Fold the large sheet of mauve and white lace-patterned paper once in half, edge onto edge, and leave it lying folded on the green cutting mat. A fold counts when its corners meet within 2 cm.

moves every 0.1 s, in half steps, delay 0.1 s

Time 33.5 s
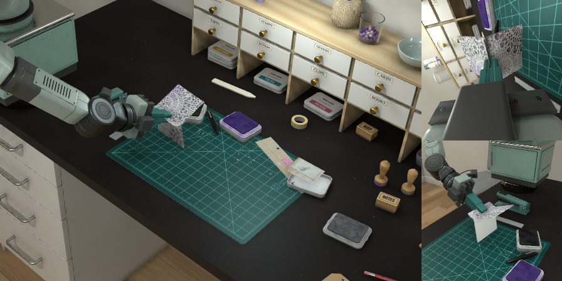C539 R492772599568540561470592473002e389697561

R500504500512500488500
R500502500508500489500
R500500500505500493500
R500500500505500496500
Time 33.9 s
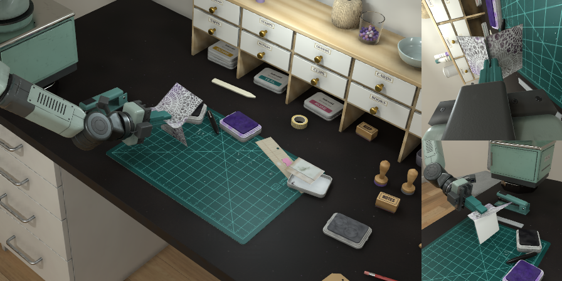C539 R492773599571529564479596481002e385707561

hold
hold
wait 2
R500502500
R500504500
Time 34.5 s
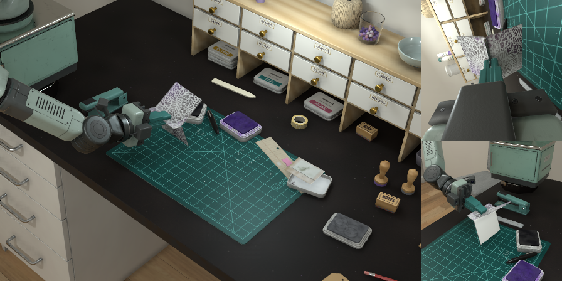C539 R492773599572526564481597483002e385709561

R501504502
R500506500
R500508500
R497510499
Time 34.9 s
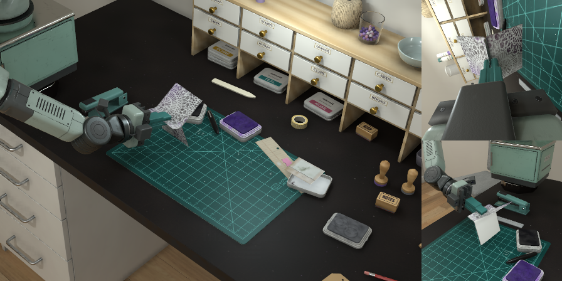C539 R492774599572526564481597482002e385709561

R497510499
R496512497
R496512497
R495512494498500501500
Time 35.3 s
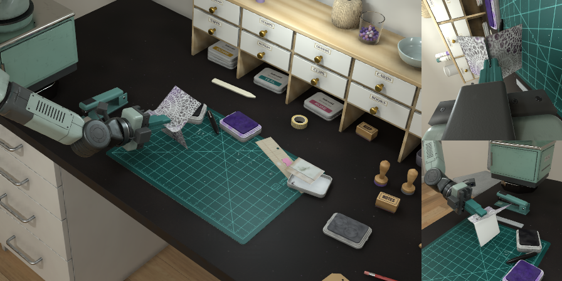C539 R492776599572526564481597483002e385711561

R492512493499500503500
R491512491497500504500
R491512491495500504500
R489512490495500504500
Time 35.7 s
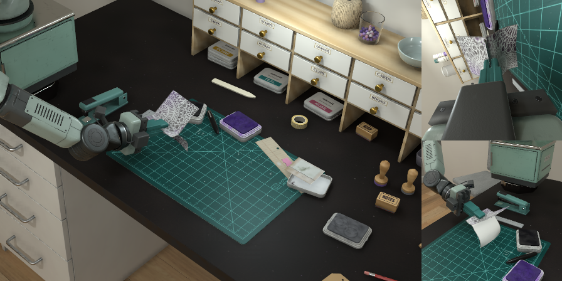C539 R490779597572528564479596481002e385711561

R489512490495500507500
R489512490493500508500
R489514492493500508500
R491514491492500511500
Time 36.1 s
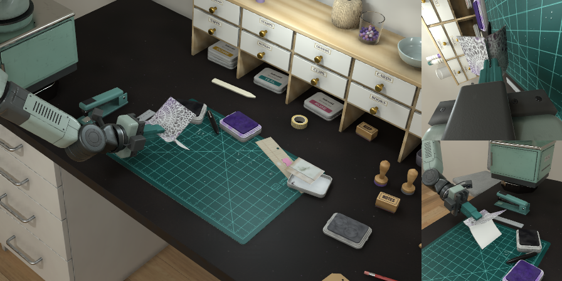C539 R488781595570534563475594477002e385708561

R492514493490500511500
R490514494488500512500
R492516493488500512500
R492516493489500514500
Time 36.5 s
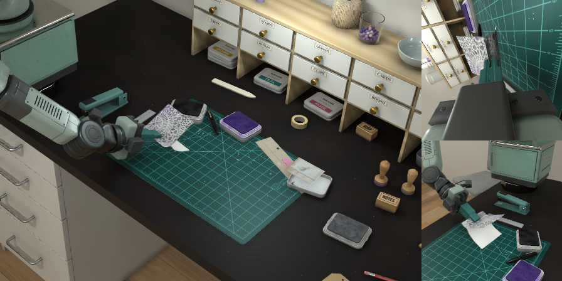C539 R486784593567544560467590470002e387703561

R490516494489500514500
R492512493487500515500
R493512495487500515500
R495512494486500513500
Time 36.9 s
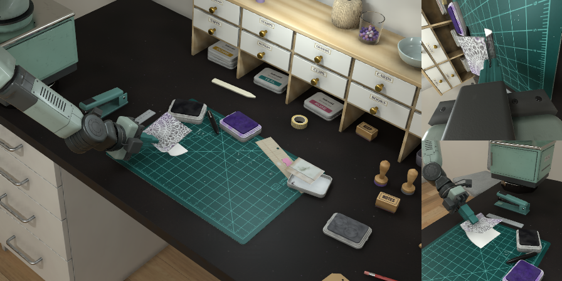C539 R484788592562556555458583463002e392696561

R496514495486500513500
R496514495487500515500
R496514495487500515500
R496512497487500515500
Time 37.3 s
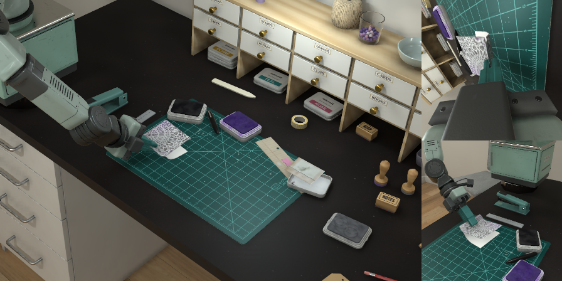C539 R483791591555567549450574455002e398689563

R497510499487500515500
R497510499489500514500
R497508499490500511500
R499508498490500511500
